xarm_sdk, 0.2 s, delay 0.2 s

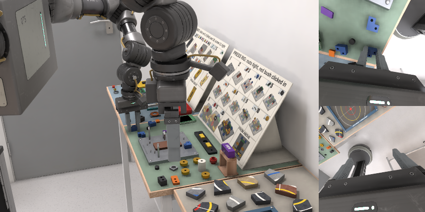R 488 -385 343, 0 0 -100, 0 -100 0, 110. L 331 356 14, 0 0 -100, -93 -36 0, 23. Base. Camera 495 -1078 699, -4 92 -39, 100 2 -5
right.set_servo_cartesian([487.9, -384.7, 343.0, 180.0, 0.0, 0.0])
right.set_gripper_position(850)
left.set_servo_cartesian([331.1, 356.0, 14.5, -180.0, -0.1, -69.2])
left.set_gripper_position(178)
base.move(0.0, 0.0, 0.0)

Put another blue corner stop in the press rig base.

right.set_servo_cartesian([487.5, -384.7, 343.3, 180.0, -0.1, 0.0])
left.set_servo_cartesian([339.1, 352.0, 42.3, -179.9, -0.1, -65.5])
left.set_gripper_position(2)
